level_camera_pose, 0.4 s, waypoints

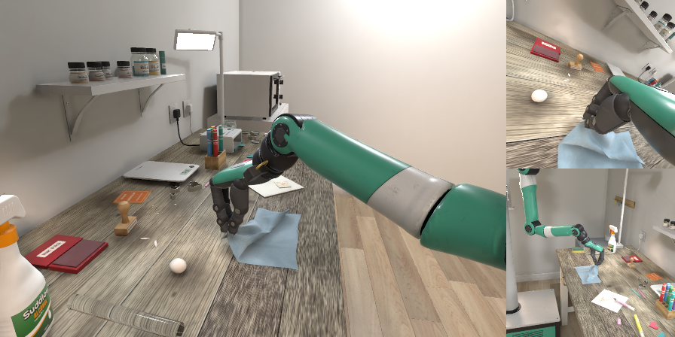R -48 348 622, -7 100 7, -75 -10 66, 0, tips 21 47 154, 31 62 155, 6 60 154. Camera 401, 0 33 94, 100 -1 0
R488587406493600507425490566000t500500500i500500500m500500500

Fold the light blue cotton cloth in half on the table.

R489586405492599507425490565000t503521493i498487495m501495497
